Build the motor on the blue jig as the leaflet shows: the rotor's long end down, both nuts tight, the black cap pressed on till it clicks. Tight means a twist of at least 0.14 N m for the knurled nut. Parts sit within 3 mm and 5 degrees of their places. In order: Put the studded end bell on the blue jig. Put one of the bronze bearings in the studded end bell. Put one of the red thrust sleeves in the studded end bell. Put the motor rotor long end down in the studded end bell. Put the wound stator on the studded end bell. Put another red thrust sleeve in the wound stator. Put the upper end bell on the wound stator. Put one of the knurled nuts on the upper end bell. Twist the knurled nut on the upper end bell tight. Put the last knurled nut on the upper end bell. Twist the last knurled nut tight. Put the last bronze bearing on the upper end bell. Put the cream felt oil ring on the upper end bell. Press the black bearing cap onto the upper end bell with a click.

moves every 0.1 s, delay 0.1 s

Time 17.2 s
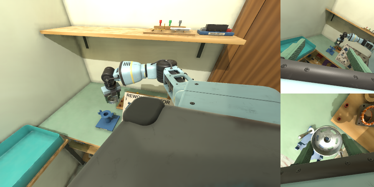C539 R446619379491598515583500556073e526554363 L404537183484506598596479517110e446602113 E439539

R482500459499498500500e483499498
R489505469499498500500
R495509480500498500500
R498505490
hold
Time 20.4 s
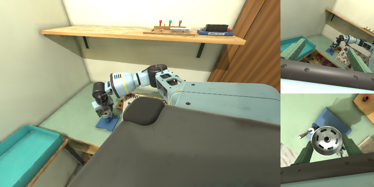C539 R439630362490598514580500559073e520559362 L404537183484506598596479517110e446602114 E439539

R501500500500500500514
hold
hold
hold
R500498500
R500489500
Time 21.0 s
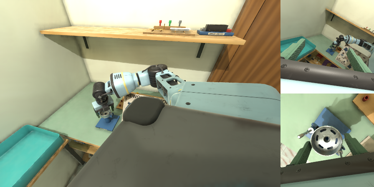C539 R440630362490598514580500559087e520559362 L404537183484506598596479517110e446602114 E439539

R500478500
R500468500
R500463500
R500463500
R500470500
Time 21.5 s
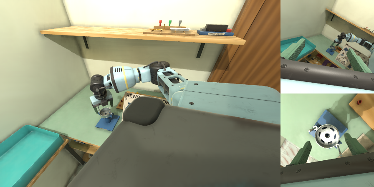C539 R440616362489598514580500559087e522554363 L404537183484506598596479517110e446602114 E439539

R500483500
R500495500
hold
hold
R502490503500502500460
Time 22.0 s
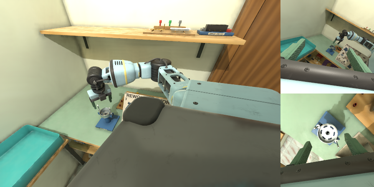C539 R440610362490598514580500559087e522552363 L404538183484506598596479517110e446602114 E439539

R506480506500505500460
R512477513501507501460
R518481521501509501460
R526486531501511501472e524491502
R532491538502513501500
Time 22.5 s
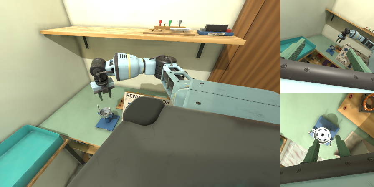C539 R448600371491598517588500547029e530548364 L404538183484506598596479517110e446602114 E439539

R535495541502515501500
R535499541502516501500
R535504541503516500500
R536507542503517500500
R536510541503516500500
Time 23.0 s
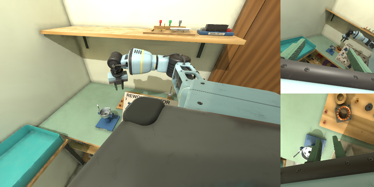C539 R467600393495597523598500520029e545548363 L404537183484506598596479517110e446602113 E439539

R535512540502516500500
R533515539502516500500
R532517539503515500500
R531522537503514500500
R530526535503513500500
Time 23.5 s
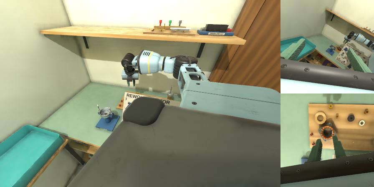C539 R485609414502596528600500491029e551549362 L404537183484506598596479517110e446602113 E439539

R527532531502512500500e498503500
R523537527502510499500
R517540520502508499500
R512544512501506500500
R506537507501504500500
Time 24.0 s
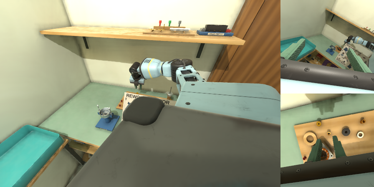C539 R496629427508595529596500474029e547554362 L403538183484506598596479517110e446602114 E439539

R503528503501502500500
R500515501
R500505500500501500500
hold
hold
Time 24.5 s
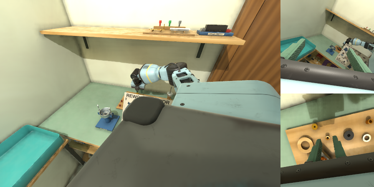C539 R497637428509595529596500471029e544557362 L403538183484506598596479517110e446602114 E439539

R499510499
R498520499
R498524499
R499523500
R500519500
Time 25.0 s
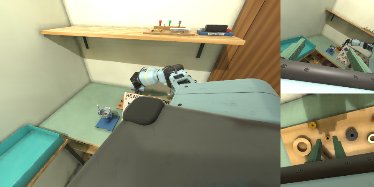C539 R496646428509595529596500471029e540561362 L403538183484506598596479517110e446602114 E439539

R501514500
R500507499
hold
hold
hold
R500500501500500500478
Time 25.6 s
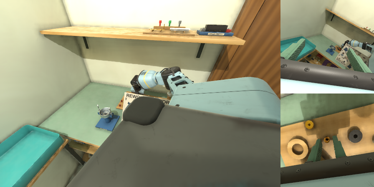C539 R496650428509595530596500471029e539563362 L403538183484506598596479517110e446602114 E439539

hold
hold
hold
R500494500
R500482500
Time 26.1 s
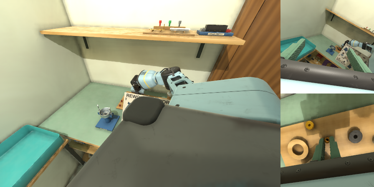C539 R496650428509595530596500471014e539563362 L403538183484506598596479517110e446602114 E439539

R499468499500499500500
R497458496
R493452491500498500500
R488453485500497500500
R482457480500497500500
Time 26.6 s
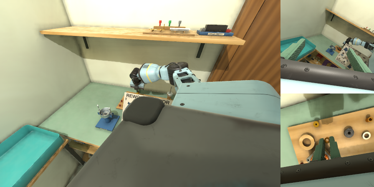C539 R494630425508595530596500474014e547554362 L403538183484506598596479517110e446602114 E439539

R477462475499497500500
R474467470499496500500
R472470467500495500500e496491502
R470474466500495500500e492492502
R469477465499495500500e488495502
